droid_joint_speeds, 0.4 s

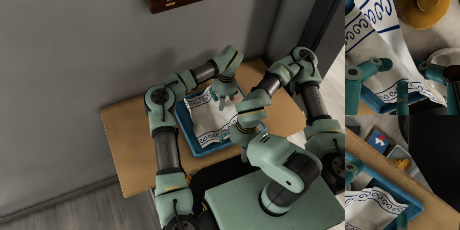R joints 94 22 -76 143 -115 119 162, 270 -83 111, 0 -1 -100, -17 98 -1, 118, tips 0 -67 147, 58 33 147, -58 33 147. L joints 99 -6 -92 74 -116 109 -46, 482 -118 98, 0 0 -100, 0 -100 0, 34, tips 0 24 147, 22 -12 147, -22 -13 147. Torso joints 255. Base. Camera -74 246 1006, 53 -15 -84, -35 -94 -5

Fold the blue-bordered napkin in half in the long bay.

[0.00, 0.00, 0.00, 0.00, 0.00, 0.00, 0.00, 0.17, 0.000, 0.000, 0.000, 0.000, 0.000, 0.000, 0.000, 0.000, 0.000, 0.03, -0.01, 0.01, 0.00, 0.02, 0.02, 0.00, 0.88, 0.000, -0.017, 0.000, -0.014, 0.009, 0.000, 0.012, 0.008, 0.000, 0.000, 0.000, 0.000, 0.000]
